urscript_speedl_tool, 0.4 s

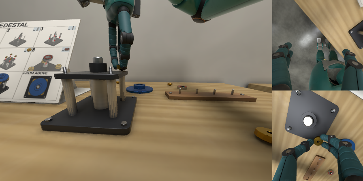R -35 -10 230, 0 100 0, -38 0 92, 17, tips 0 -18 145, 12 15 146, -12 17 147. L -264 -78 -13, 0 100 0, 76 0 65, 126, tips 0 75 145, 12 -74 147, -12 -74 147. Base. Camera 101, 0 26 97, 100 0 0

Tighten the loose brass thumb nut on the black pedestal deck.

speedl(in_tool([0.003, 0.002, 0.001, 0.00, -0.01, 2.22]), a=5) # right
rq_move(251) # right
set_thumb([0.000, 0.000, 0.000]) # right
set_index([0.000, 0.000, 0.000]) # right
set_middle([0.000, 0.000, 0.000]) # right
speedl(in_tool([0.000, 0.000, 0.000, 0.00, 0.00, 0.00]), a=5) # left
rq_move(0) # left
set_thumb([0.000, 0.000, 0.000]) # left
set_index([0.000, 0.000, 0.000]) # left
set_middle([0.000, 0.000, 0.000]) # left
set_base([0.000, 0.000, 0.000])
